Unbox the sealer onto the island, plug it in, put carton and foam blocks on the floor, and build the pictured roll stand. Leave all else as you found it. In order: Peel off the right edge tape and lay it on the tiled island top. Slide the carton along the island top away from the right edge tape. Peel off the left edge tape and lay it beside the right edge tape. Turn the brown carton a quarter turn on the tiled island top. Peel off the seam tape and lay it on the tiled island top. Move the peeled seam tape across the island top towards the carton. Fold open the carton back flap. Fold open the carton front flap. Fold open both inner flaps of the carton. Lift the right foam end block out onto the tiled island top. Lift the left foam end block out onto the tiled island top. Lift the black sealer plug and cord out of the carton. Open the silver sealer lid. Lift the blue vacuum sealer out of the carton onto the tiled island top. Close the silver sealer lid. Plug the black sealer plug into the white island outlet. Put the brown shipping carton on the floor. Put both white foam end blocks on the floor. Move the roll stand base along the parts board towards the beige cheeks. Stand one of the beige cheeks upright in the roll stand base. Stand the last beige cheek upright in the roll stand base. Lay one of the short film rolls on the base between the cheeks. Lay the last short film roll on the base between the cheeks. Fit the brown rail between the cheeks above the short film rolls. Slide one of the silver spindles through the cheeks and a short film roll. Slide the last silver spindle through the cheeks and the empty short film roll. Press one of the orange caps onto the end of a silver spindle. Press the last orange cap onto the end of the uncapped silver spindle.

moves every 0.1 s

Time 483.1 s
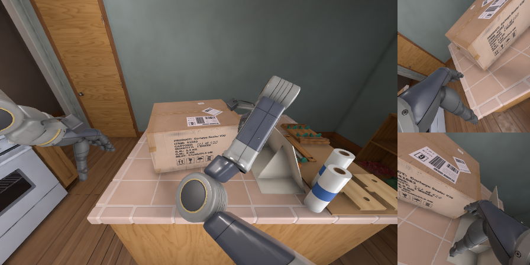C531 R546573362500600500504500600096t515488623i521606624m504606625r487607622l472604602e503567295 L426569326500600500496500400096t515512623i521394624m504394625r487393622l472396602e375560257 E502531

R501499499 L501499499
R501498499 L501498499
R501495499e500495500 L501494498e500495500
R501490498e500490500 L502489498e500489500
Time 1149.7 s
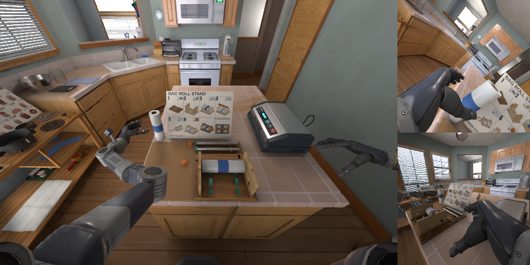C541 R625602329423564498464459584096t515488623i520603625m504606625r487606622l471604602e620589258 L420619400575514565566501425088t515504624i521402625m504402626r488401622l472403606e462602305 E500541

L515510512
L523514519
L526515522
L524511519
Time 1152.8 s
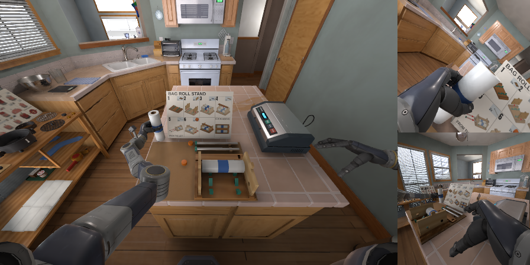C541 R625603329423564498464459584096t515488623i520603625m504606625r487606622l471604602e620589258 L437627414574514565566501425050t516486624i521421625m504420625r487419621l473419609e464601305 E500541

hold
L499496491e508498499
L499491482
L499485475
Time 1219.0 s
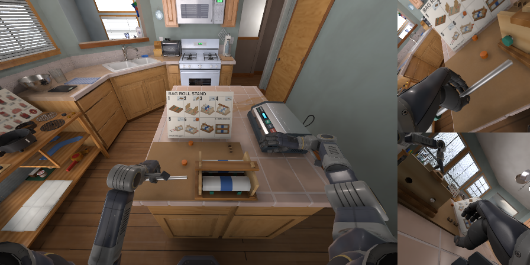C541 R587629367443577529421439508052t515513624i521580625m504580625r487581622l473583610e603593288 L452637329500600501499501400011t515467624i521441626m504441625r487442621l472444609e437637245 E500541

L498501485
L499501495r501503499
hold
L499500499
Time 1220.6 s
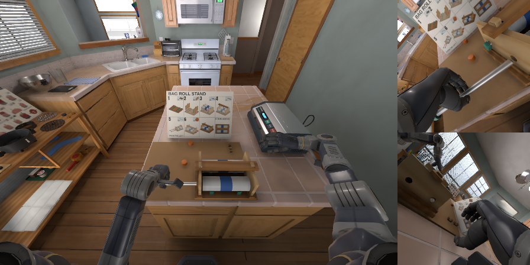C541 R587629367443577529421439508052t515513624i521580625m504580625r487581622l473583610e603593288 L463638325498600500496500400011t515467624i521441626m504441625r488442621l472444609e439637244 E500541

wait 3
L499500499
hold
hold
L499500499
hold
hold
L498498500500501499500
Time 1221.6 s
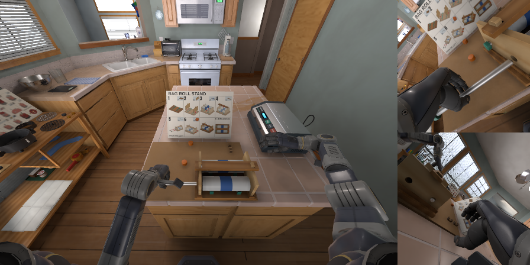C541 R587629367443577529421439508052t515513624i521580625m504580625r487581622l473583610e603593288 L464638325499600500496500400011t515467624i521441626m504441625r488442621l472444609e439637244 E500541

L497498501500502498500
L497499500500501498500
L499499499
hold
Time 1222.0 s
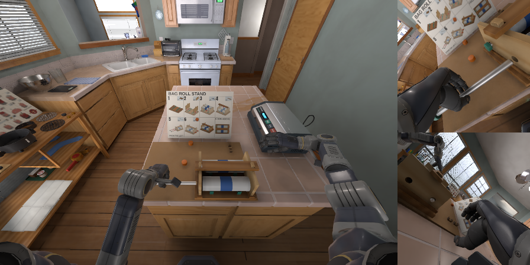C541 R587629367443577529421439508052t515513624i521580625m504580625r487581622l473583610e603593288 L463638325501600500494500400011t515467624i521441626m504441625r488442621l472444609e439637244 E500541

hold
hold
L500500499
L502500499
L504499499
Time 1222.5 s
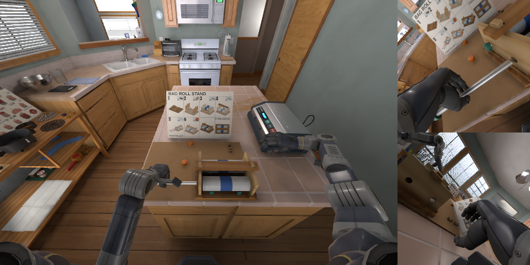C541 R587629367443577529421439508052t515513624i521580625m504580625r487581622l473583610e603593288 L464638325501600500494500400011t515467624i521441626m504441625r488442621l472444609e438637245 E500541

L505499498
L505500498t499485495r500504498
L505499499
L505499499
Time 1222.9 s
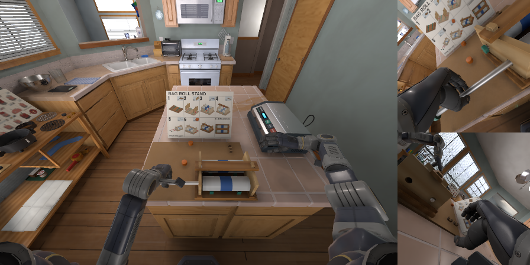C541 R587629367443577529421439508052t515513624i521580625m504580625r487581622l473583610e603593288 L466638325501600500494500400011t515467624i521441626m504441625r488443621l472444609e437637246 E500541

L504499499
L503499499
hold
hold
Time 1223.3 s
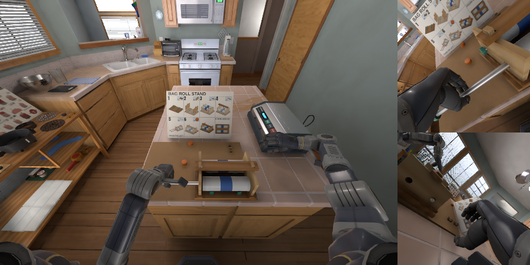C541 R587629367443577529421439508052t515513624i521580625m504580625r487581622l473583610e603593288 L468638325501600500494500400011t515467624i521441626m504441625r487443621l472444609e436636247 E500541

hold
L506500498
L513500498e492498510
L519499499e489497517
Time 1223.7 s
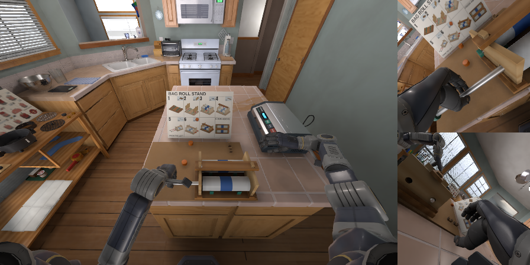C541 R587629367443577529421439508052t515513624i521580625m504580625r487581622l473583610e603593288 L472638325501600500494500400011t515467624i521441626m504441625r487443621l472444609e435636249 E500541

L523499499e490496522
L525500499500500499500e493496522
L523500499500500498500i499511495r501502499e496496519
L518500499500500497500e499497512
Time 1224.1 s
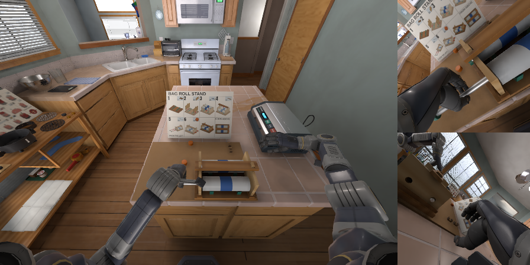C541 R587629367443577529421439508052t515513624i521580625m504580625r487581622l473583610e603593288 L483638325502600500494500400011t515467624i521441625m504441625r488442621l472444609e432634257 E500541

L514500498500500496500e501499505
L512501498500500495500e501500502
L510501499500500496500t500488497i500508498m500502500r500502499
L506500499t500496499i500503499m500501500r500501500
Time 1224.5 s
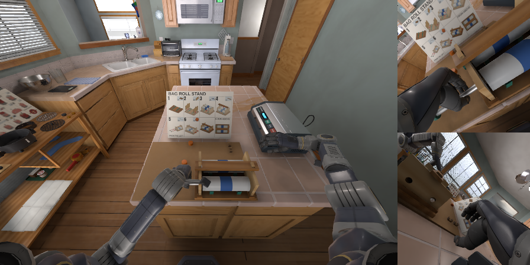C541 R587629367443577529421439508052t515513624i521580625m504580625r487581622l473583610e603593288 L489639325508600500494500400012t514467624i521441625m504441625r488442621l472444609e433634259 E500541

L501499499501500499500t500501500i500499500m500499500r500499500l500499500
Lt500502500i500498500m500498500r500498500l500497500
Lt500503500i500497500m500496500r500496500l500496500
L499500499t500504500i500496500m500495500r500495500l500495500
